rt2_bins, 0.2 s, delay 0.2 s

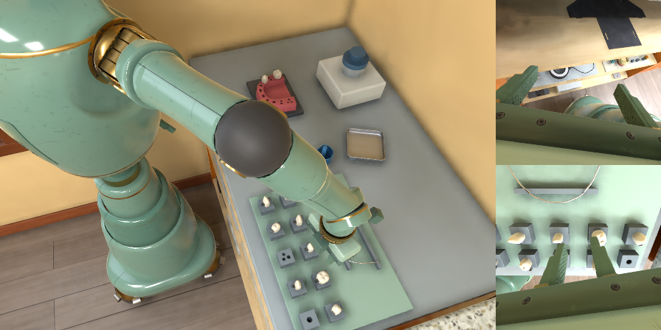R 112 -647 984, 0 0 -100, -34 -94 0, 34. L 267 32 804, 32 -69 -65, -86 -50 11, 110. Base. Camera -229 -713 1787, 42 36 -83, 64 -77 -1

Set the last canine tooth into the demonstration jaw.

0 109 105 126 128 129 145 177 128 128 128 128 128 128 0 128 128 128
